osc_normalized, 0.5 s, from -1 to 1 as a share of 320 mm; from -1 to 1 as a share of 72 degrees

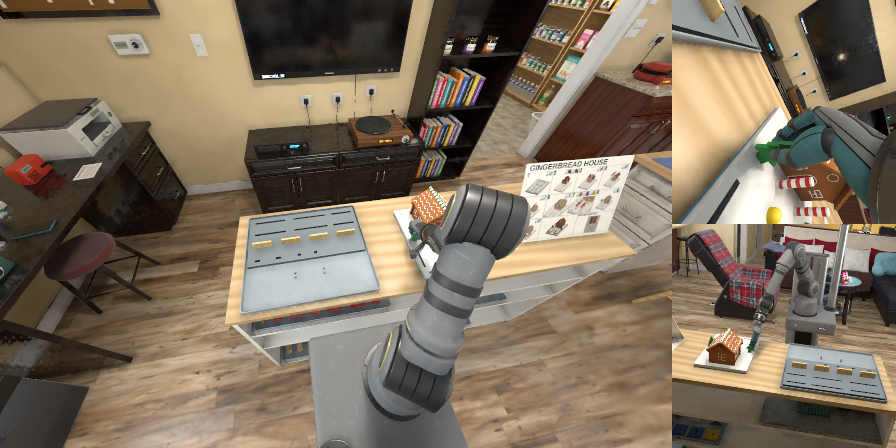R 461 -228 906, 20 -27 -94, 98 10 18, 2, tips 13 33 104, 20 48 105, 5 47 105. Base. Camera 16 145 1555, 64 -11 -76, -17 -98 0

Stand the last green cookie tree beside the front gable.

[0.005, -0.020, -0.014, 0.042, 0.007, -0.008, 1.00, 0.000, 0.000, 0.000, 0.000, 0.000, 0.000, 0.000, 0.000, 0.000, 0.000, 0.000, 0.000]
